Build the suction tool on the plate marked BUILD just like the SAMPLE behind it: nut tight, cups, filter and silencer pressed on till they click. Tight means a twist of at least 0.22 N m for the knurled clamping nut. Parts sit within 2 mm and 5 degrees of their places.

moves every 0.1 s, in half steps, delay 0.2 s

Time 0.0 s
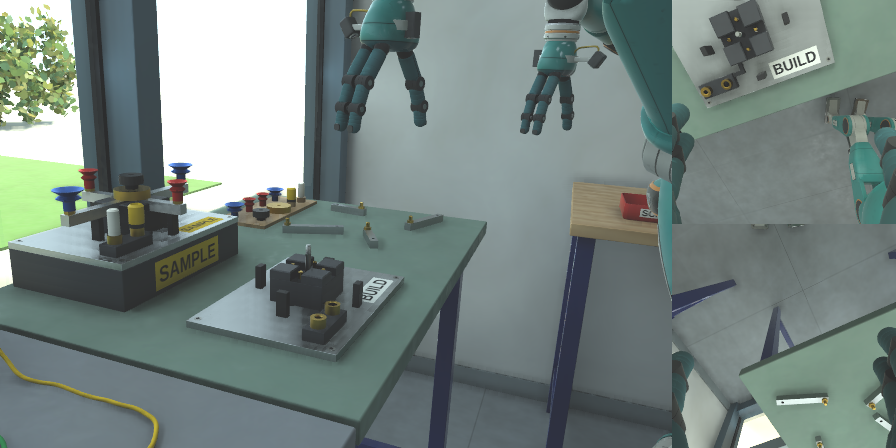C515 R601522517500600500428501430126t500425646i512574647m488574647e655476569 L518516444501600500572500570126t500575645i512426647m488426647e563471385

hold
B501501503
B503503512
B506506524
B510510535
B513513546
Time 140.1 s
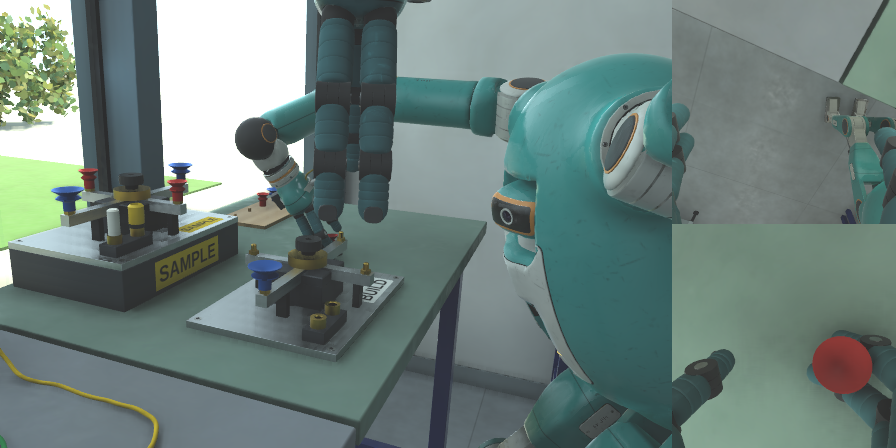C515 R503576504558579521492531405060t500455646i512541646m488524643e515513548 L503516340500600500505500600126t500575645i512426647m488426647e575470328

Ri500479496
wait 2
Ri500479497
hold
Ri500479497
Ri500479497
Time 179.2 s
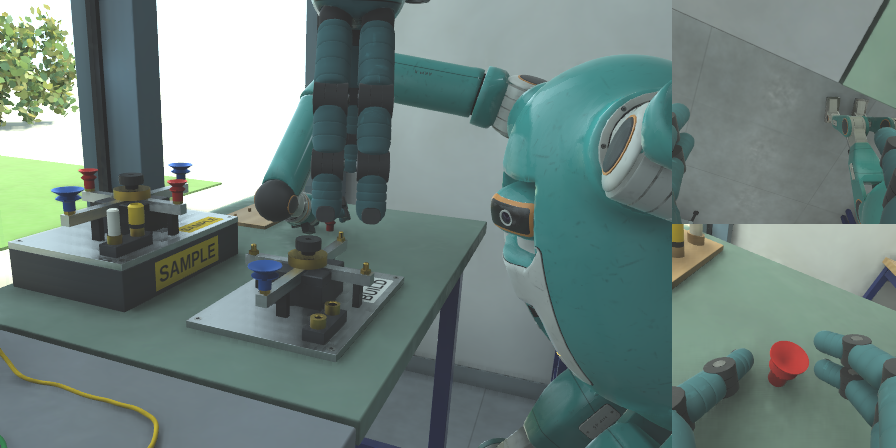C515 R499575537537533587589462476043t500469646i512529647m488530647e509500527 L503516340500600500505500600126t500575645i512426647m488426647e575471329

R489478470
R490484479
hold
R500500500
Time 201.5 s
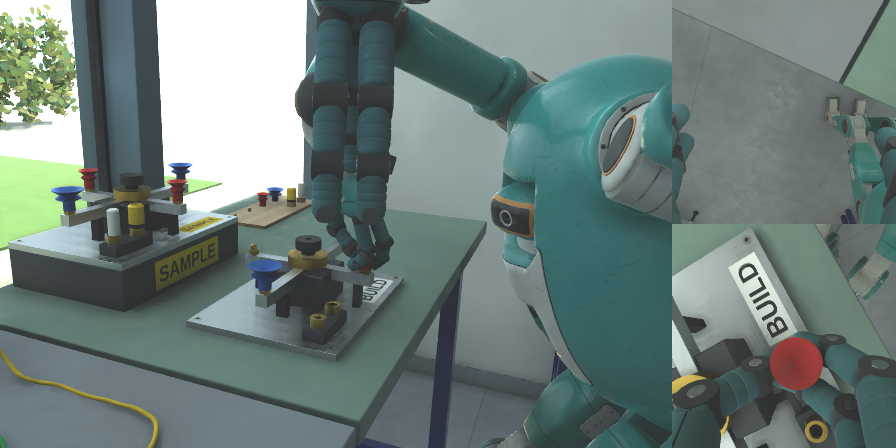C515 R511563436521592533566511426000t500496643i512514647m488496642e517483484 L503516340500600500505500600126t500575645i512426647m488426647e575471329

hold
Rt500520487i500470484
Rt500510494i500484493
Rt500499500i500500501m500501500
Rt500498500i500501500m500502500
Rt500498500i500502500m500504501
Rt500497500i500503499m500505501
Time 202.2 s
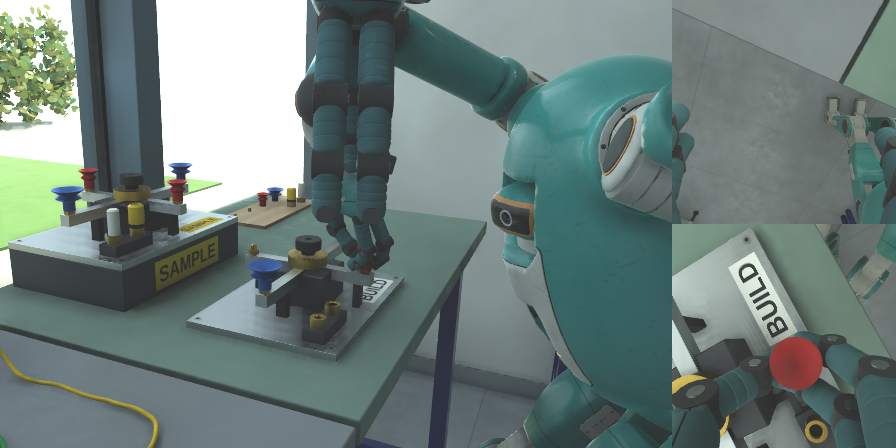C515 R511563436521592533566511426000t500495643i512515648m488495642e517483484 L503516340500600500505500600126t500575645i512426647m488426647e575471329

Rt500491501i500507498m500518503
Rt500480502i500516498m500529504
Rt500478503i500518498m500541505
R503500499m500535504
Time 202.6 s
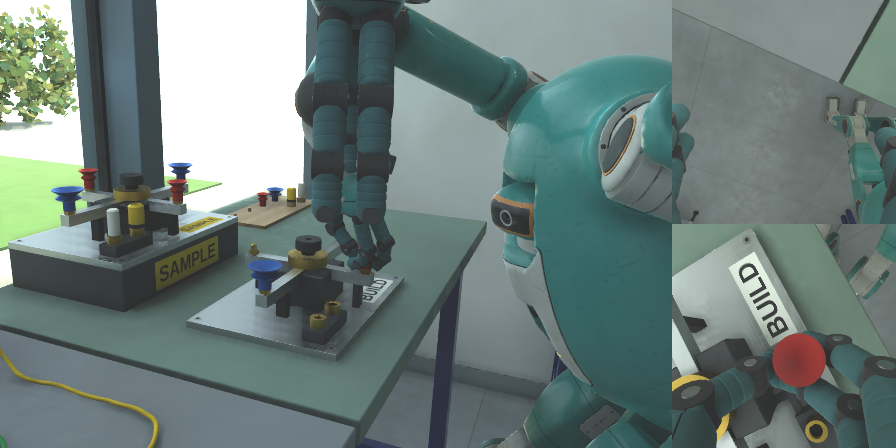C515 R511563436521592533566511426000t500493643i512519648m488497640e517483485 L503516340500600500505500600126t500575645i512426647m488426647e575471329

Ri500502500m500532504
Ri500495501m500516503
Ri500493501m500497501
Ri500495500m500490501
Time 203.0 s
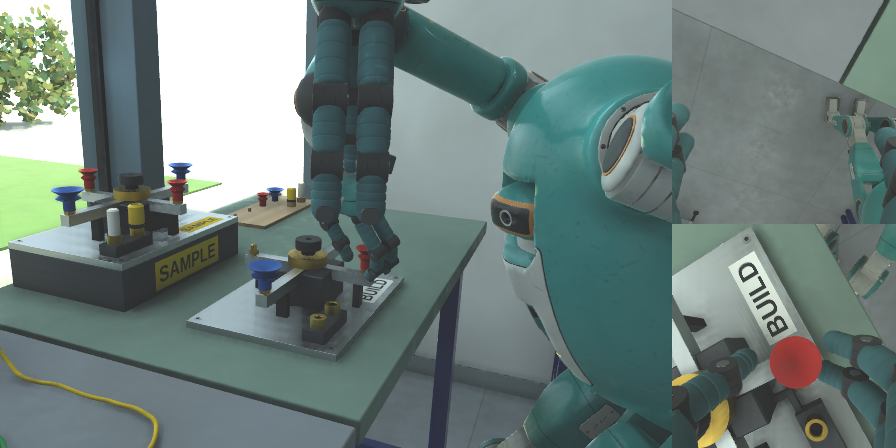C515 R511563435521592533566511426046t500472646i512535646m488534645e517483484 L503516340500600500505500600126t500575645i512426647m488426647e575471329

Rm500490500
Rm500494500
hold
hold
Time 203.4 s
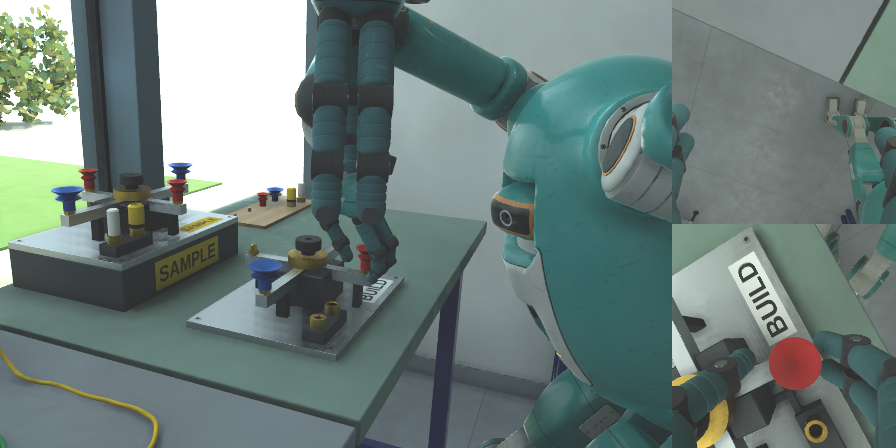C515 R511563435521592533566511426042t500471646i512529647m488531647e517483484 L503516340500600500505500600126t500575645i512426647m488426647e575471329

R498500499
hold
R498500499
R497498496
hold
R498498499
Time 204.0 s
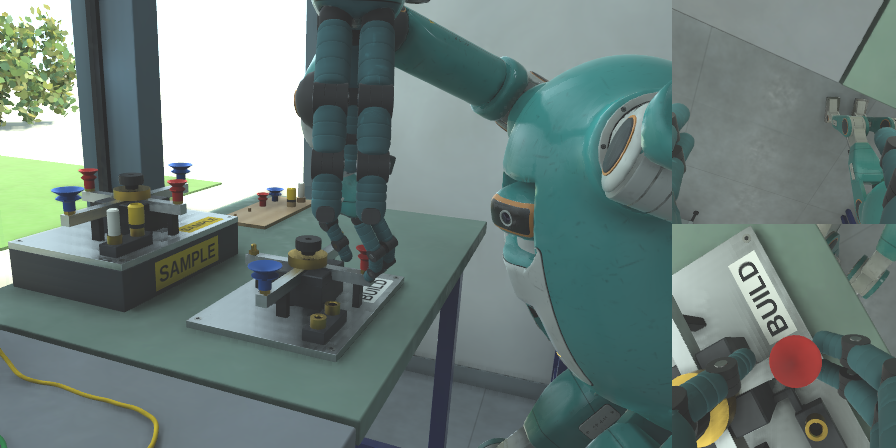C515 R511563435521592533566511426041t500471646i512528646m488529647e517483484 L503516340500600500505500600126t500575645i512426647m488426647e575471329

R498500499
R496500498
hold
hold
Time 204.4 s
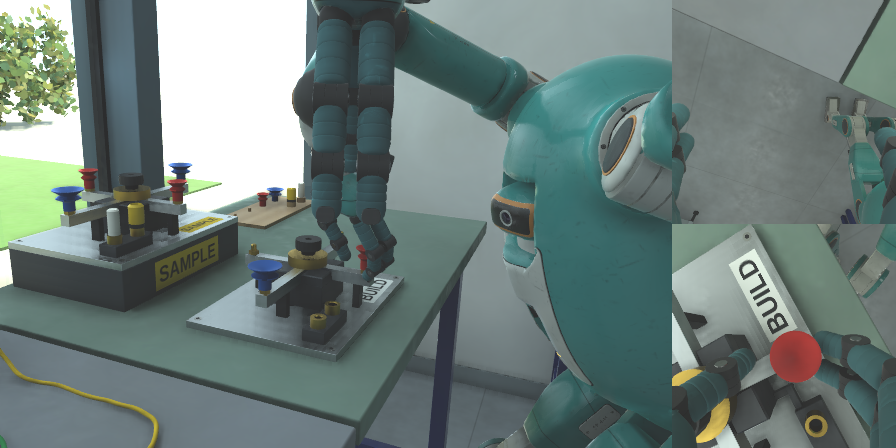C515 R510563435521592533566511426041t500471646i512528646m488528647e517483484 L503516340500600500505500600126t500575645i512426647m488426647e575471329

hold
hold
R505498498494500504500
R510496498487500509500
R512494499486500511500
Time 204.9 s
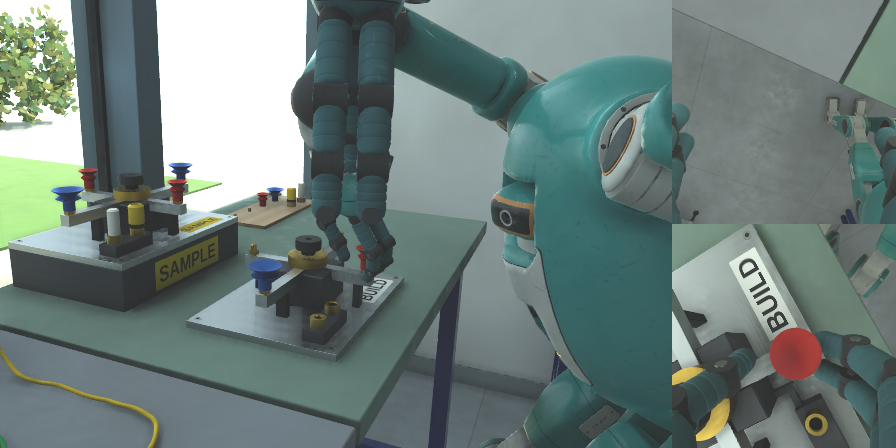C515 R510563435521592533566511426041t500471646i512528646m488528647e517484484 L503516340500600500505500600126t500575645i512426647m488426647e575471329

R511492501486502511500
R507488499484502510500
R504486500484502510500
R504486502484502510500
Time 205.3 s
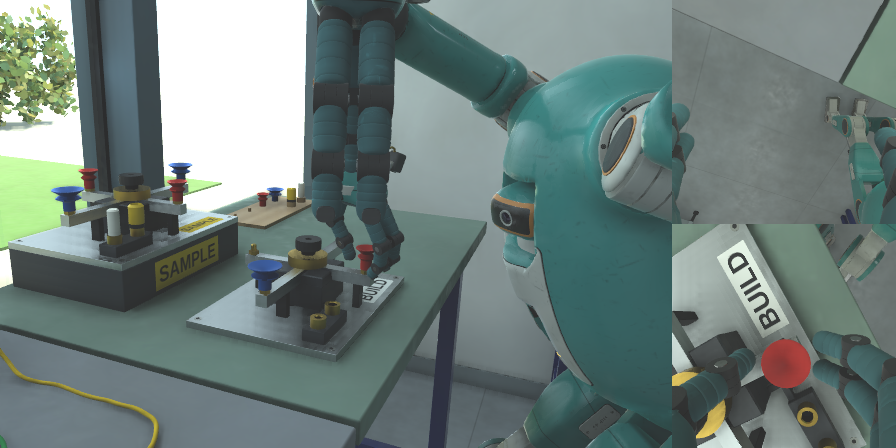C515 R512562434514597522565508424041t500471646i512528646m488528647e517479489 L503516340500600500505500600126t500575645i512426647m488426647e575471329

R504484502484500510500e509472531
R501482503486500511500
R501482503487502509500
R501482503485502508500
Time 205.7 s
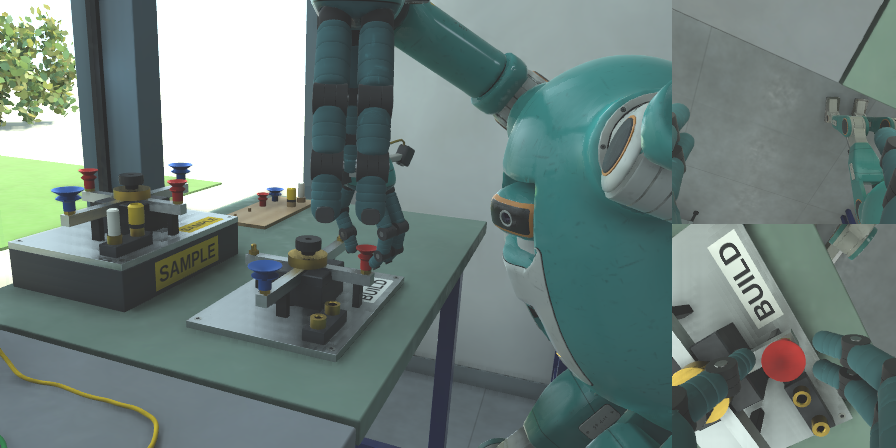C515 R513559434508599512564504423041t500471646i512528646m488528647e518473497 L503516340500600500505500600126t500575645i512426647m488426647e575471329

R501484503487500509500
R498488504492500507500
R497492505
R498496504
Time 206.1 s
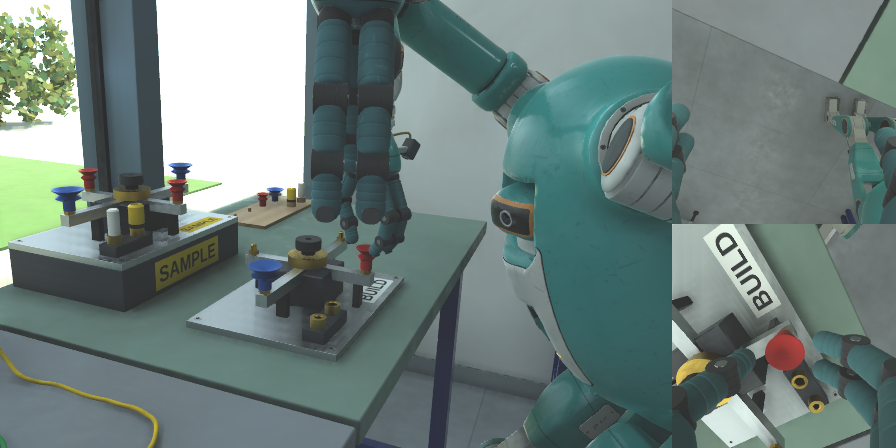C515 R513555434500600500564500423041t500471646i512528646m488528647e520469503 L503516340500600500505500600126t500575645i512426647m488426647e575471329

hold
hold
Rt500505500i500496500m500496500
Ri500495500m500495500
Rt500505500m500495500
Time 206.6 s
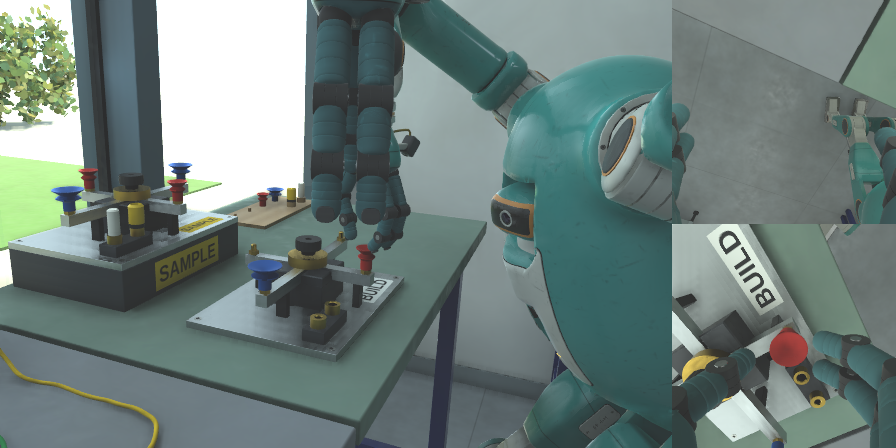C515 R512554435499600500564500423041t500471646i512528646m488528647e520468505 L503516340500600500505500600126t500575645i512426647m488426647e575471329

Rt500505500i500495500m500495500
Rt500505500i500495500m500495500
Rt500505500m500495500
Rt500505500i500495500m500495500
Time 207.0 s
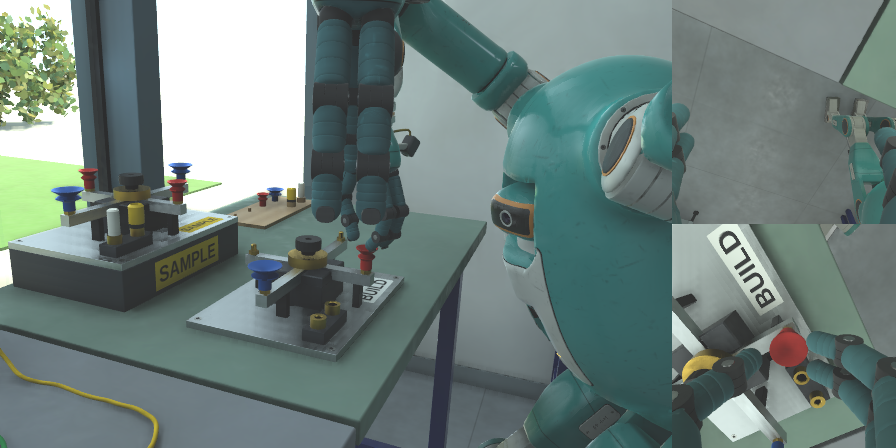C515 R512554435499600500564500423030t500476646i512523646m488523647e520468505 L503516340500600500505500600126t500575645i512426647m488426647e575471329

Rt500505500i500495500m500495500
Rt500505500m500495500
Rt500505500i500495500m500495500
Rt500505500i500495500m500495500
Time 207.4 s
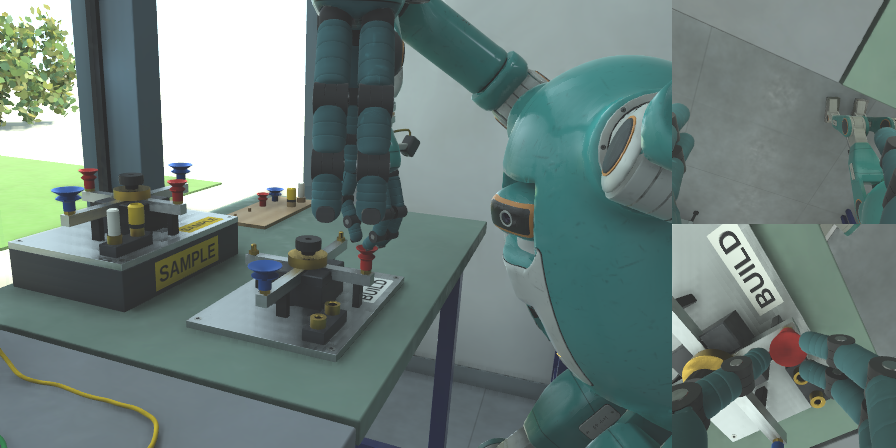C515 R512554435499600500564500423019t500482646i512518646m488518647e520468505 L503516340500600500505500600126t500575645i512426647m488426647e575471329

Rt500505500i500495500m500495500
Rt500505500i500495500m500495500
Rt500505500i500495500m500495500
Rt500505500i500495500m500495500
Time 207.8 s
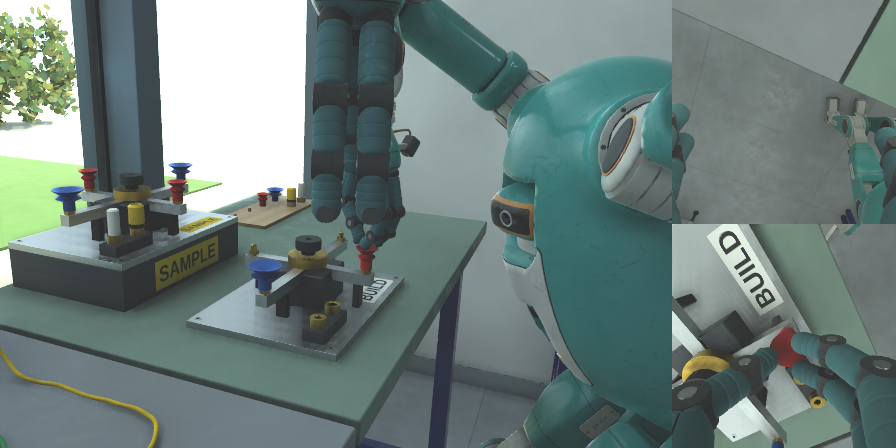C515 R512554435499600500564500423007t500488646i512513647m488512647e520468505 L503516340500600500505500600126t500575645i512426647m488426647e575471329

Rt500504500i500495500m500495500
Rt500501500i500499500m500499500
Rt500509496i500493497m500493497
Rt500520489i500485493m500485492
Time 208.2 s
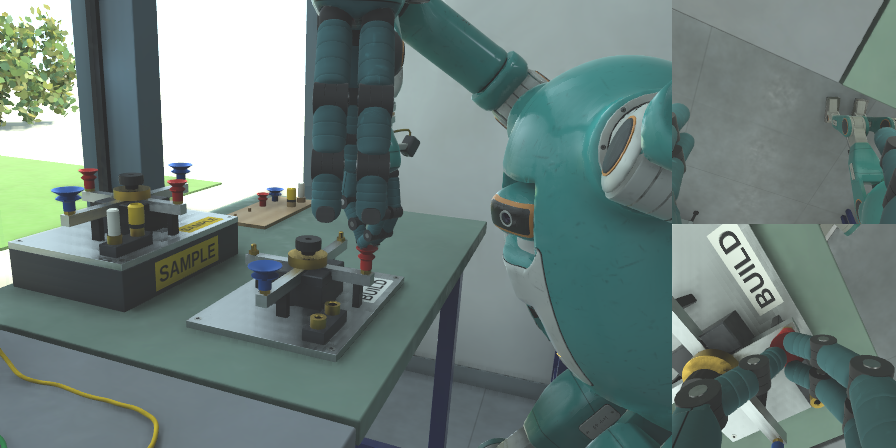C515 R512554435499600500564500423000t500494646i512507647m488507647e520468505 L503516340500600500505500600126t500575645i512426647m488426647e575471329

Rt500529481i500477488m500477487
Rt500522486i500482491m500482491
Rt500514491i500488494m500488494
R500504500t500505497i500496498m500495498
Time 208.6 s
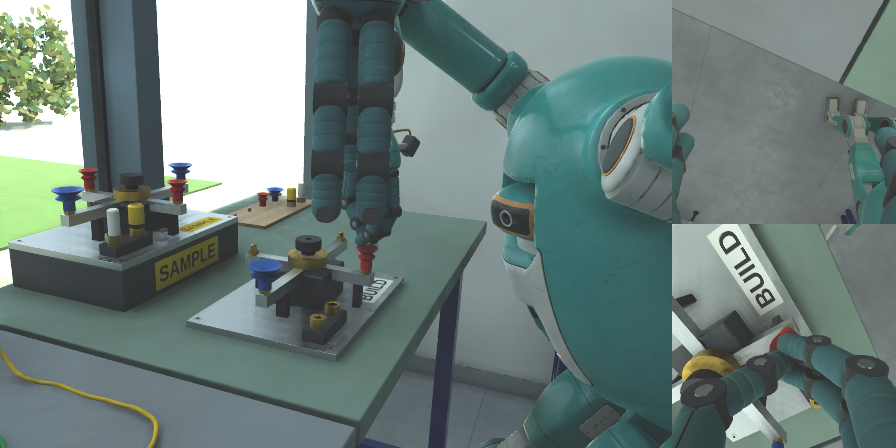C515 R512554435499600500564500423000t500499643i512503645m488503645e520468505 L503516340500600500505500600126t500575645i512426647m488426647e575471329

R500506500t500499500i500501500m500499500
R500508500t500497501i500503501m500502501
R500508500t500498500
R500510500
